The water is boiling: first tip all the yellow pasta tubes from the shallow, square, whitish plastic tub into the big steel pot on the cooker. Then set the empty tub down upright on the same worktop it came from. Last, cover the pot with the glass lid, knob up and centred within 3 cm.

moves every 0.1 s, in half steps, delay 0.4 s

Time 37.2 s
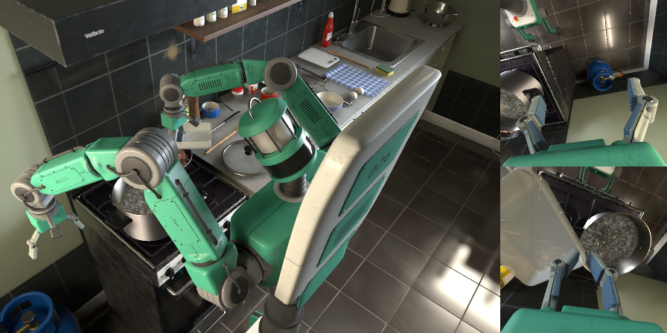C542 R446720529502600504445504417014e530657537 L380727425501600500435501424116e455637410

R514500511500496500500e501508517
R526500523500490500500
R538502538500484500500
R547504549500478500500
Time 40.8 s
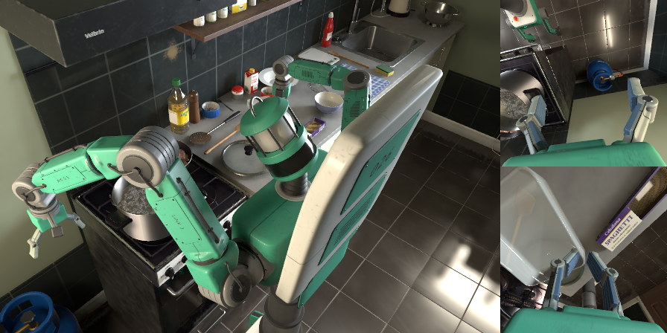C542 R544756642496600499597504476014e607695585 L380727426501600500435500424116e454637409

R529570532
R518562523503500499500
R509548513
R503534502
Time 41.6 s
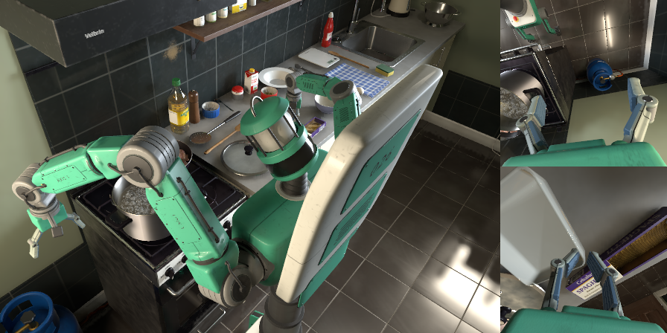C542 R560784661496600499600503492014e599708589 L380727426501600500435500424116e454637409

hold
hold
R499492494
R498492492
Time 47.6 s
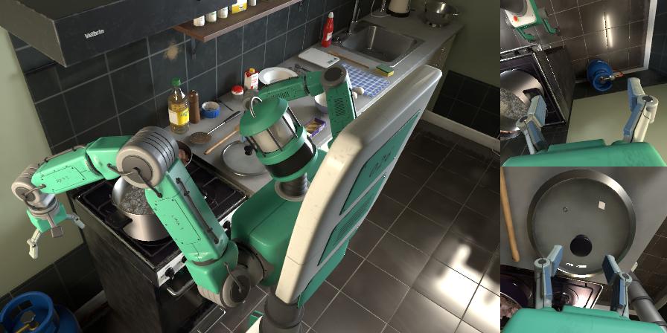C542 R511775603496600502579504439065e587691586 L380727425501600500435500424116e454637409

R500496500
hold
hold
R502498497
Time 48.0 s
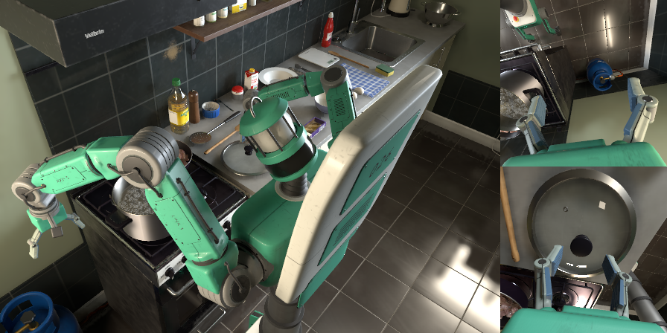C542 R510775603496600502579504439065e587691586 L380727425501600500435501424116e454637409

hold
hold
R501502498
R502510501
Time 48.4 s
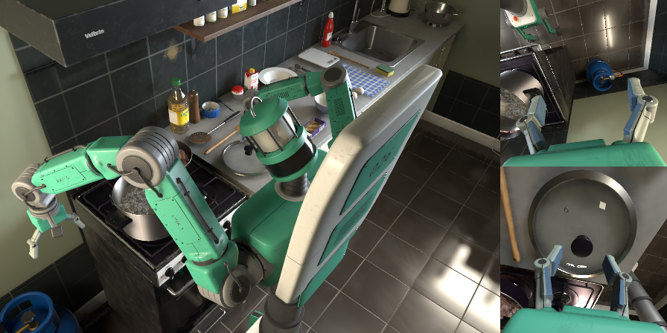C542 R510775604496600502579504439065e587691586 L380727425501600500435501424116e454637409

R501522503
R500528504
R500530504
R499528502
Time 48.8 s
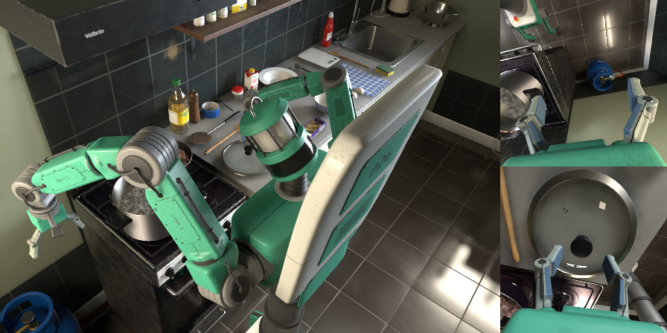C542 R510776604496600502579504439065e587691586 L380727425501600500435501424116e454637409

R501522498
R501514498
hold
hold
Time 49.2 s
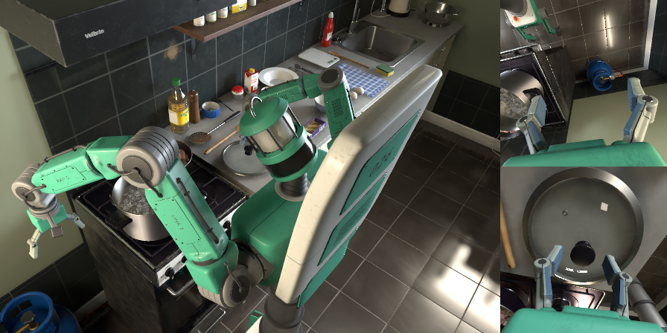C542 R510782605496600502579504439065e585693587 L380727425501600500435501424116e454637409

hold
R502496497500502500460
R502496497500502500460
R500496496500500500460
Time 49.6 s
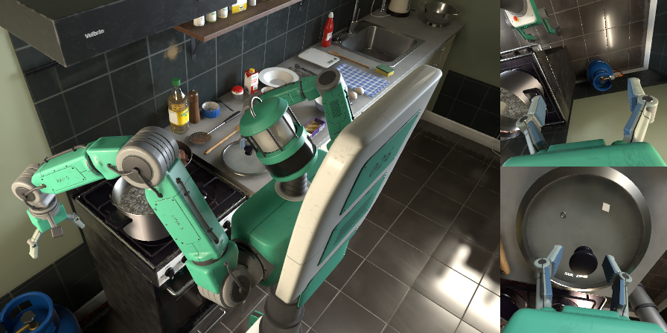C542 R510786605496600502579504439065e584695587 L380727425501600500435501424116e454637409

R499496497
Re496510502
R501498498500500500460
R502498497500500500490
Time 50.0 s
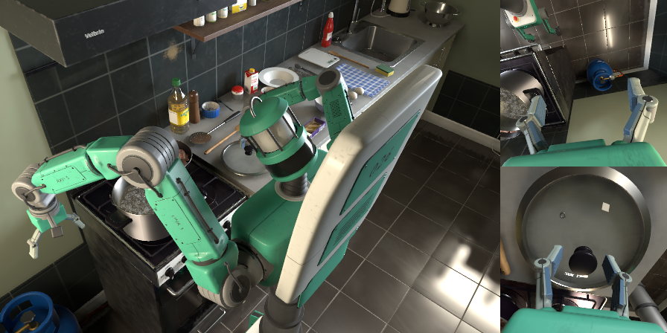C542 R510786605496600502579504439065e584695587 L380727425501600500435501424116e454637409

R502498497500500500490
R502498497500500500490
hold
hold
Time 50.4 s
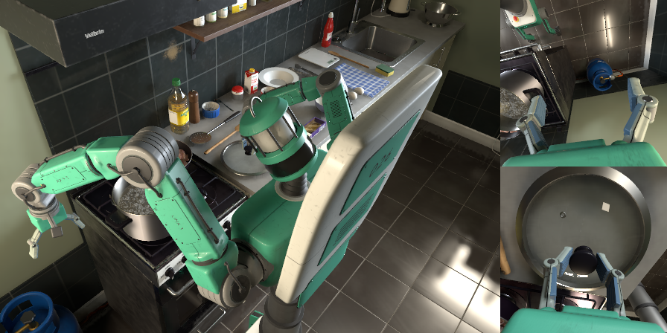C542 R510786605496600502579504439037e584696587 L380727425501600500435501424116e454637409

hold
hold
hold
hold
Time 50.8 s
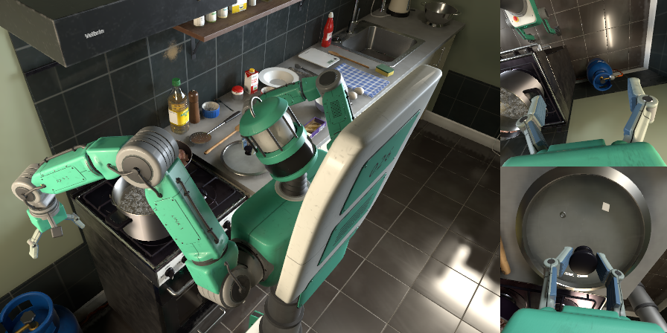C542 R510786605496600502579504439037e584696587 L380727425501600500435501424116e454637409

hold
R501490498
R501484498
R500470500
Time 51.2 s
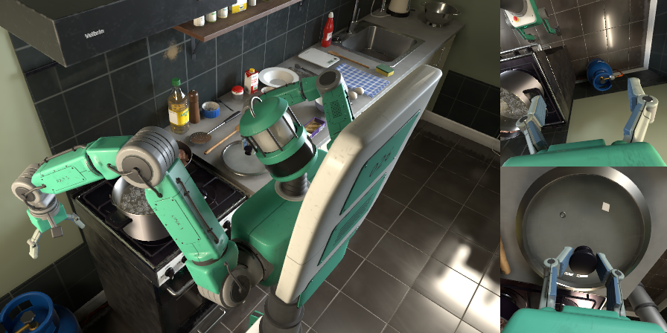C542 R510786605496600502579504439037e584696587 L380727425501600500435501424116e454637409

R499460497
R500458496
R500458496
R499464497
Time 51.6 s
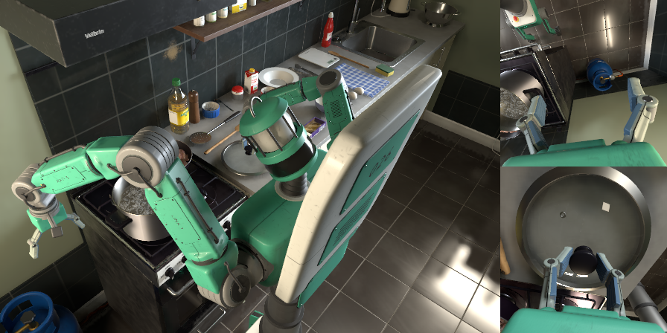C542 R511785605496600502579504439037e585696587 L380727426501600500435500424116e454637409

R499474497
hold
R500490496
hold
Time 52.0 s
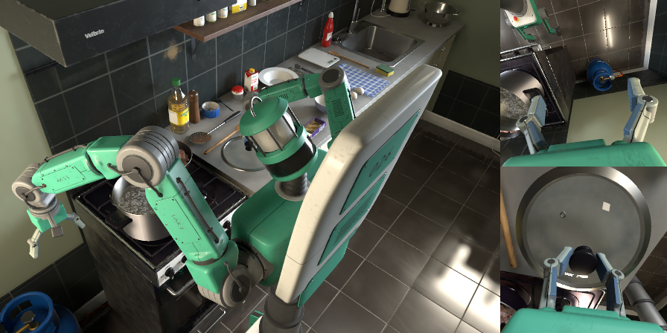C542 R511778605496600502579504439037e586692587 L380727426501600500435500424116e454637409

hold
hold
hold
hold
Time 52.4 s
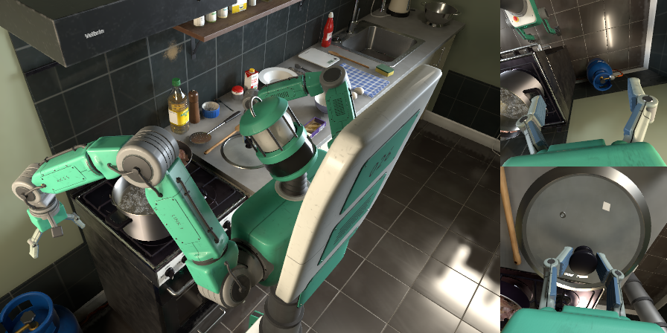C542 R510776605496600502579504439037e587691586 L380727426501600500435500424116e454637409

hold
hold
R499484494
R500476493
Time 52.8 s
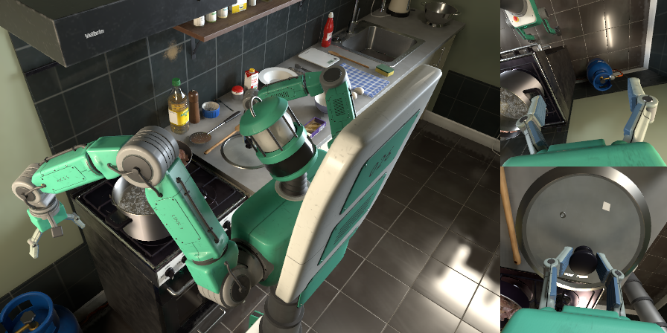C542 R510776605496600502579504439037e587691586 L380727426501600500435500424116e454637409

R496466491
R496458488
R492448486e498488496
R489440484
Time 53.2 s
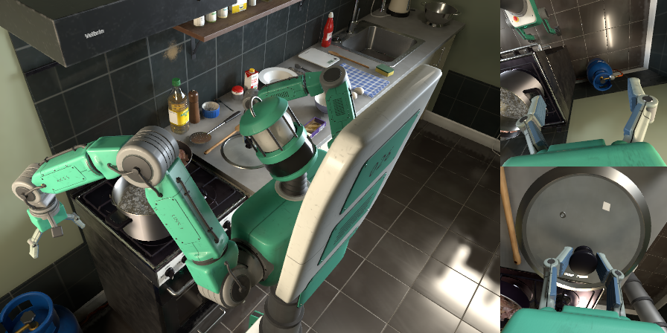C542 R510775605496600502579504439037e587691586 L380727426501600500435500424116e454637409

R483434478
R474428470
R468430464
R464434459
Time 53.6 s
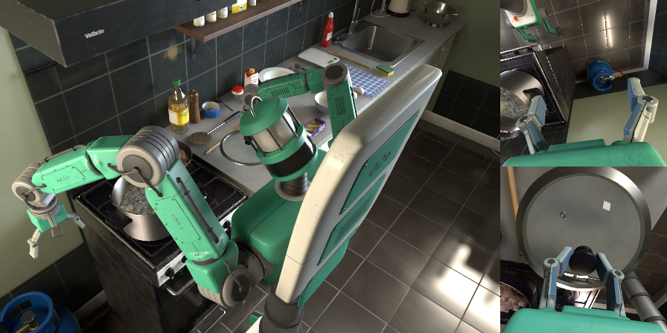C542 R509768604496600502579504439037e588688585 L380727426501600500435500424116e454637409

R461442457e464478489
R460448454e464482489
R459452453
R457454452
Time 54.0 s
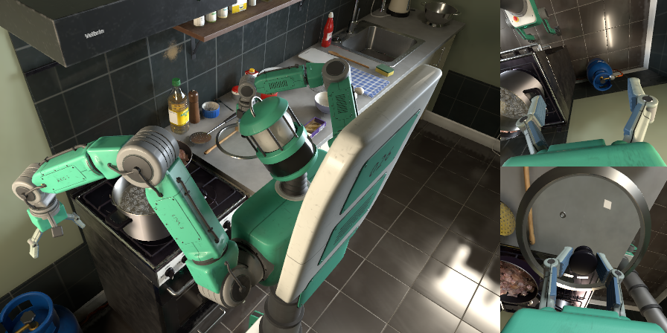C542 R505755599496600502579504439037e586682583 L380727426501600500435500424116e454637409

R455456448
R456460446
R455464448
R452468449e448490481
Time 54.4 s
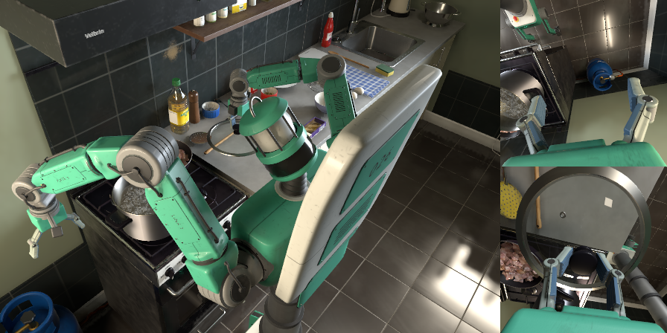C542 R496746590496600502579504439037e579677580 L380727426501600500435500424116e454637409

R451472446e445492482
R451474443e443492478
R449476442
R450480440
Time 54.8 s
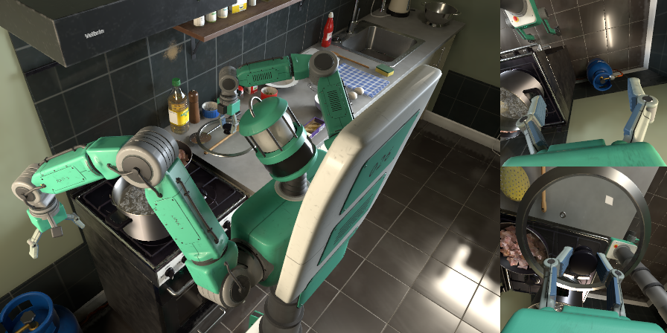C542 R486738580496600502579504439037e570672576 L380727425501600500435500424116e454637409

R451482443
R452484444
R451486446e443504471
R451488446e441506470
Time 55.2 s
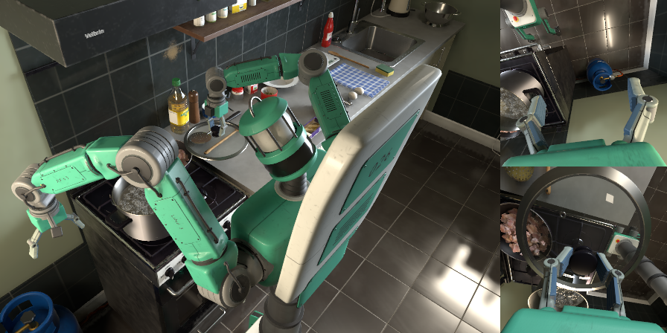C542 R476734569497600502579504439037e560669571 L380727425501600500435500424116e454637409

R451490446e440508467
R450490445
R450494445
R450494445
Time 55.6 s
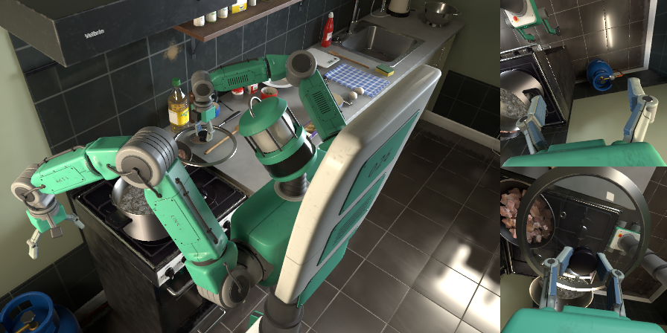C542 R465732557497600502579504439037e549668565 L380727425501600500435501424116e454637409

R452496444
R451496446
R453498447e444524458
R455500448e445528456
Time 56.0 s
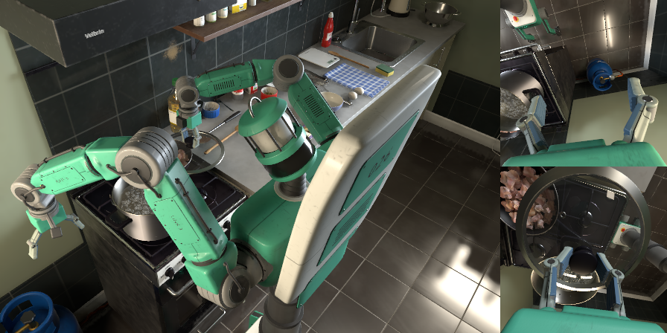C542 R453731546497600502579504439037e537668557 L380727425501600500435501424116e454637409

R456506446e445530452
R454506445e444532446
R453508447e443536443
R454508450502500501500e446540440
